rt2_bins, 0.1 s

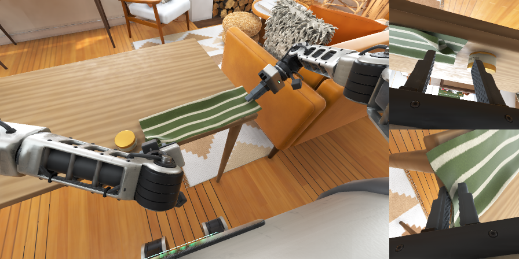R 490 -356 11, -8 74 -67, -7 66 74, 13. L 349 19 57, 70 7 -71, -10 99 0, 50. Base. Head -17 54. Camera 110 -22 459, 56 -17 -81, -29 -96 0

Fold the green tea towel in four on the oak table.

0 129 127 129 128 128 128 237 128 128 128 128 128 128 140 128 128 128 128 128
